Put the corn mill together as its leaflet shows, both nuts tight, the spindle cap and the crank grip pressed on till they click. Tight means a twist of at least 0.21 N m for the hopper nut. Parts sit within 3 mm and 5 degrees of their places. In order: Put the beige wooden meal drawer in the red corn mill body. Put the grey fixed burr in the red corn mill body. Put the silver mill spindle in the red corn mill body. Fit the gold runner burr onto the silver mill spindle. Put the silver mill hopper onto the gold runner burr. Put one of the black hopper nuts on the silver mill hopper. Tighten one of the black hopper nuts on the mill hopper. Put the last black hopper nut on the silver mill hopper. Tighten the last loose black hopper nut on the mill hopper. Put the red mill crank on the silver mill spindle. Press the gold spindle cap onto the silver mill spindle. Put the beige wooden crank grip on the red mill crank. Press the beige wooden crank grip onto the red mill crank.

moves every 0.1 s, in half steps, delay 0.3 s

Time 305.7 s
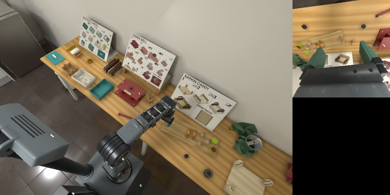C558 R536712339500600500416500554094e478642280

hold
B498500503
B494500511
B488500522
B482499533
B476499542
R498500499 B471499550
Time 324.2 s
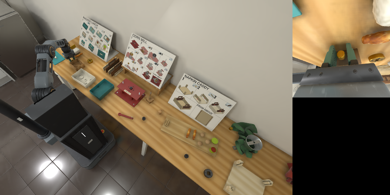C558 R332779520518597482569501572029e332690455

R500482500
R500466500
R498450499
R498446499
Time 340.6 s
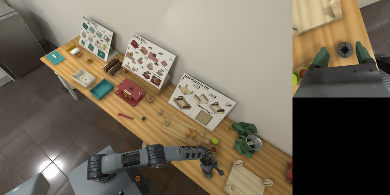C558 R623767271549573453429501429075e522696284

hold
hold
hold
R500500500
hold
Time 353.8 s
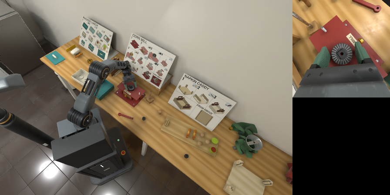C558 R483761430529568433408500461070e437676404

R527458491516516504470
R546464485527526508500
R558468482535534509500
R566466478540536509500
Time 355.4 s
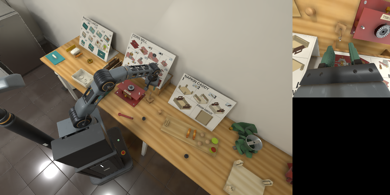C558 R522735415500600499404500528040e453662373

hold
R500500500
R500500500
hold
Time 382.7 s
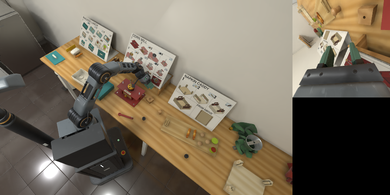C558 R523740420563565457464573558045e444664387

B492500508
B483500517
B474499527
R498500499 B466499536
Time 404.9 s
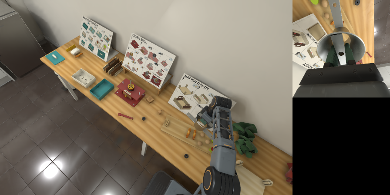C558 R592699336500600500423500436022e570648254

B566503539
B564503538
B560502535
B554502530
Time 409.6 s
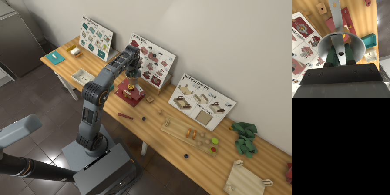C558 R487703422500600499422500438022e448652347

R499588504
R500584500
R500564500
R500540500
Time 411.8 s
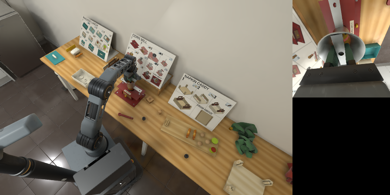C558 R482733433500600500440500420022e449660358

R500516500
R500506500
hold
hold
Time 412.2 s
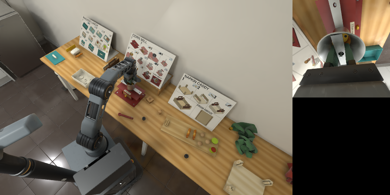C558 R481739433500600500439500420022e450661360

R500506500
R497516501
R497518501501500498500
R498512499
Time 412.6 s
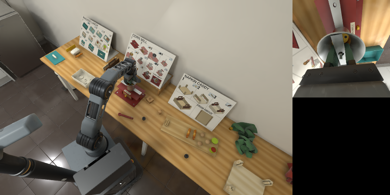C558 R481740433500600500439500420022e450661360

R500506500
hold
hold
R497498501
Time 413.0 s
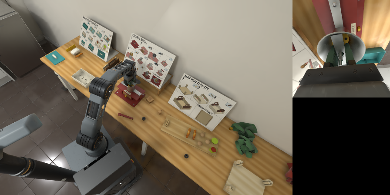C558 R481744433501600500439501420022e450662361

R497500501500500500523
hold
hold
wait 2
R503500499
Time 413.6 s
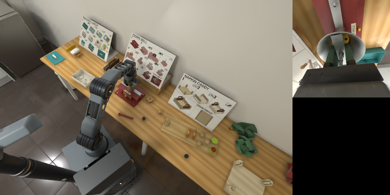C558 R481744433501600500439500421022e450662361

hold
hold
hold
R498482499
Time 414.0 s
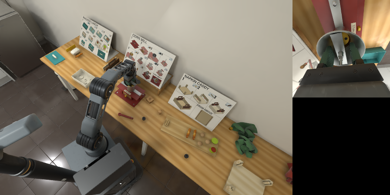C558 R481744433501600500439500420045e450662361

R500462500
R500442500
R503432499500500500505
R510442495498506499500
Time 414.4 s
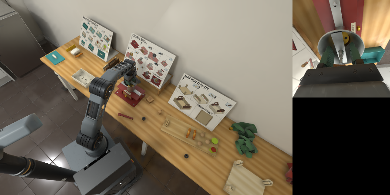C558 R481742433501600500439500421045e450662361

R525460490495514496500
R552482481492530493500
R576496469488542491500
R588512454485550490500
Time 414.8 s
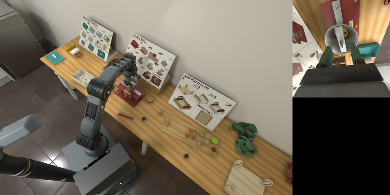C558 R483728433501600499437500423050e449659358

R584526442481554488500
R572542429478552490500
R562554416474550490500
R547564409471546491500
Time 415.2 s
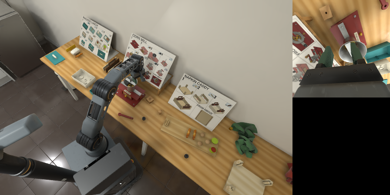C558 R499729425506599488415499447050e454662358

R536570405470542495500
R521572399469536497500
R509572398468532499500
R496568398467530498500
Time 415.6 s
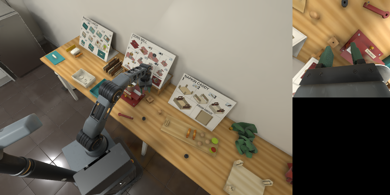C558 R512741406504594466402498482050e462665358

R488566395466528500500
R483558404470522501500
R482550418477518500500
R488540448485512501500
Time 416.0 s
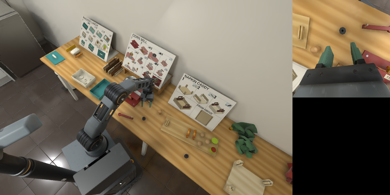C558 R513757383494583445400498508050e468669357

R493530478491504501500
R497518492
R498504499500500500500
hold
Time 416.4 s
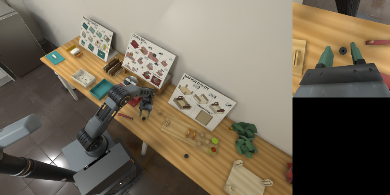C558 R510767368486574434402500520050e473672356

hold
R500500500
hold
hold
hold
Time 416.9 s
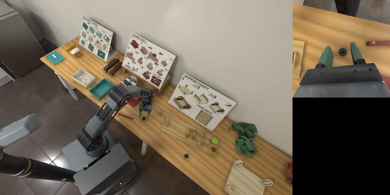C558 R510768368486573433402500520050e474673357

R501516498
R499534497
R499540497
R498536499
R498524499
hold
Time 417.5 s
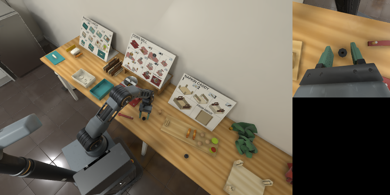C558 R509772367486573433402500520050e475675358

hold
R500498500500500500460
R500500500500500500460
R500500500500500500460
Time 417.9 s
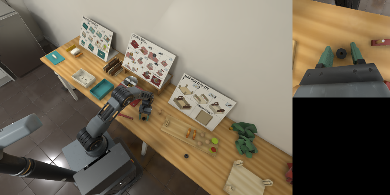C558 R509777367486573433402500520050e476678359

hold
R500500500500500500460
hold
hold
hold
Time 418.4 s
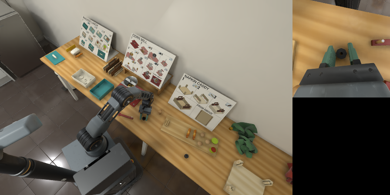C558 R509777367486573433402500520032e476678359

R500498500
R500488500
R500476500
R500458500
R500446500
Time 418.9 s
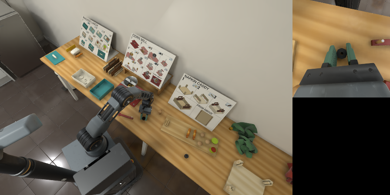C558 R509777367486573433402500520028e476678359

R500454500
R498470499
R500486500
R500494500
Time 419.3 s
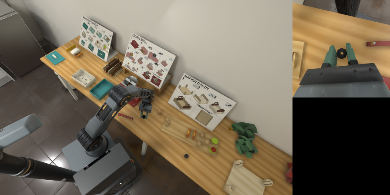C558 R509767367486573433402500520028e474673357

hold
hold
hold
R499494504501504498500
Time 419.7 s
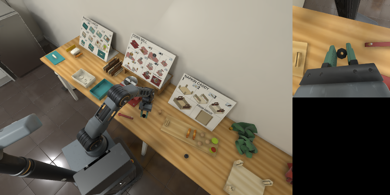C558 R509764367486573433402500520028e472671356

R497488514501510498500
R488478543502528494500
R481472574502548490500
R474470591499556491500
R472472592498558493500
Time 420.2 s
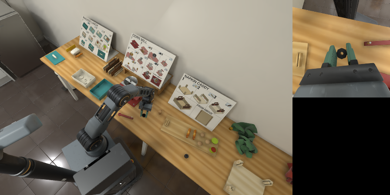C558 R509763368484573434403501524028e472671356

R473478588496558494500
R475482589494560498500
R476482596499558502500
R481480600507554505500
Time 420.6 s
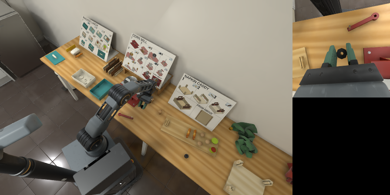C558 R504757386466575443419507559028e473676360

R485482591510548508500
R489488573511538511500
R494498545508524507500
R498506523505512504500
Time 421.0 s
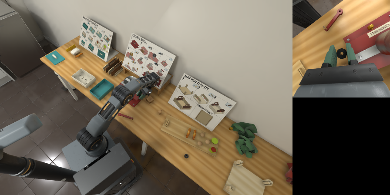C558 R499752407445574462451507587028e475685365

R499506508
hold
hold
hold
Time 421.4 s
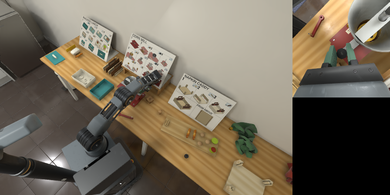C558 R497751418435573478468500595028e477691367

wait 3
R500510500
R500518500
R500520500
R500516500
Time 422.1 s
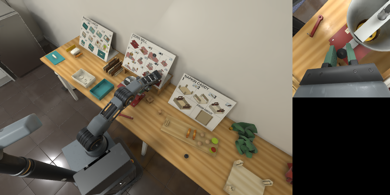C558 R497752418435573479468500595028e477691367

R500514500
hold
hold
hold
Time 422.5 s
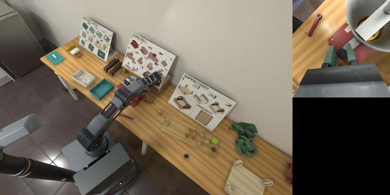C558 R497755418435573478468500595028e477693368

R500506500
R500512500500504500500
R499510502500520500500
R500504504502540501500
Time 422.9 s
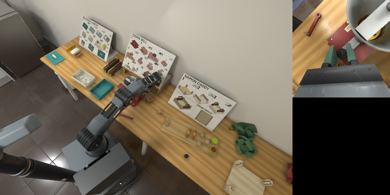C558 R497756418435573479468500595028e477693368

R500502506500564500500
R502502507500580500500
R502502507500572500500
R503502503500552500514
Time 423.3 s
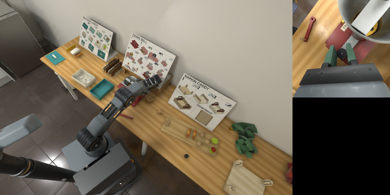C558 R497758419432573493489500599028e478690366

R501502503500528500506
hold
hold
hold
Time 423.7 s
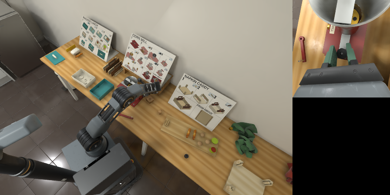C558 R497758420436573525536500593028e477678358

R500500500
hold
hold
hold
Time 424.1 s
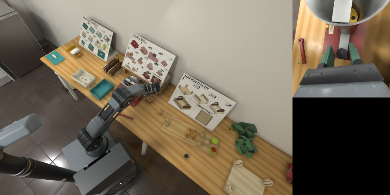C558 R497758420436573526537500593042e477677357

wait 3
R503500503
R503502510498502499500
R489504513
R473504515
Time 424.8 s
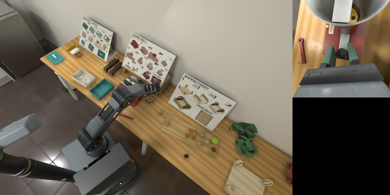C558 R497758420436573526537499593034e477677357

R472504506
R486502492
R506500483
R523500483
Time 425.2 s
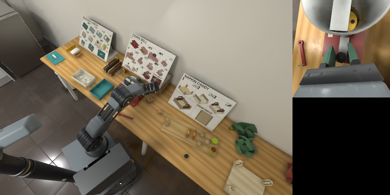C558 R494758422437573525538501593035e476677358

R532500482
R532500484
R524500498
R511500511
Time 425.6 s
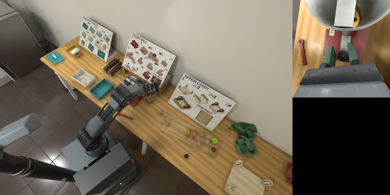C558 R495759420437573526537500593035e476676357

R492500516
R475500516
R468498518
R468498516
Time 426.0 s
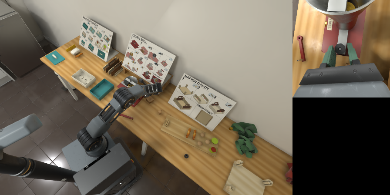C558 R500759420436573525537500593035e479679357

R477498504
R486498491
R506498483
R525500484
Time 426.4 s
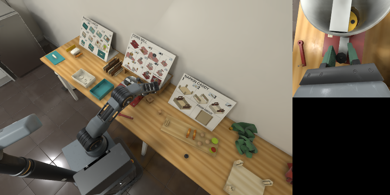C558 R494759422437573525538500593035e476677358

R532500482
R532500484
R523500496
R511500511
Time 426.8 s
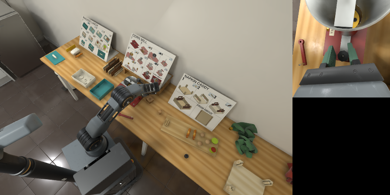C558 R496758420437573526537500593035e476676357

R494500517
R477500515
R468500518
R466500517
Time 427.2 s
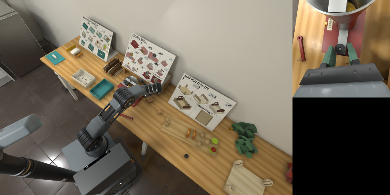C558 R500758420436573525537500593035e479679357

R475500503
R488500491
R508498484
R525498484
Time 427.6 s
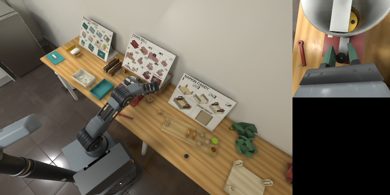C558 R494759422437573525538500593034e476677358

R532498482
R534498485
R524498498
R511498511
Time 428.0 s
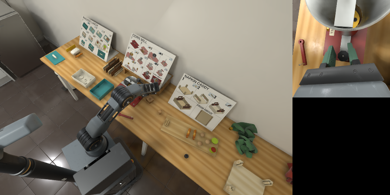C558 R496759420437573526537500593035e476676357

R491500518
R477502517
R469500518
R468500516
